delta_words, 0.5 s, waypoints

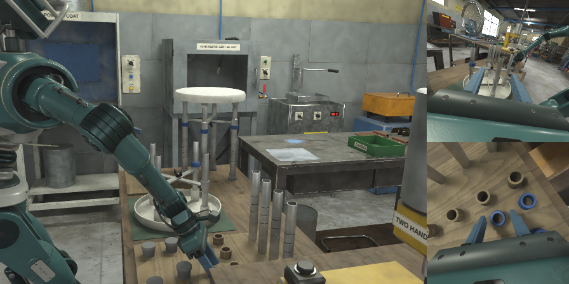R 14 577 905, 53 85 -3, -5 0 -100, 51. L -323 357 1513, 68 0 -73, -73 0 -68, 56. Base. Camera 607, 1 25 97, 100 -2 0

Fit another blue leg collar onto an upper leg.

R down 10 away 1 tipaway 0 L right 0
